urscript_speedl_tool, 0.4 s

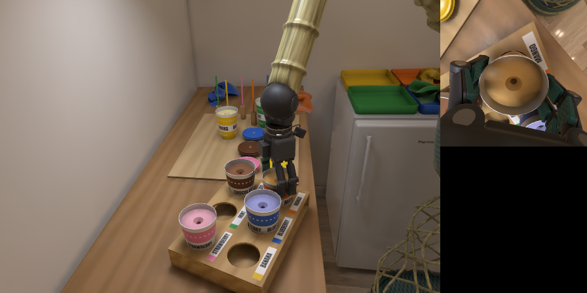R 114 525 711, 0 100 0, 27 0 -96, 85. Camera 1438, -4 49 87, 100 8 0

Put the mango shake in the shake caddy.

speedl(in_tool([0.000, 0.001, 0.002, 0.00, 0.00, 0.02]), a=5)
rq_move(18)
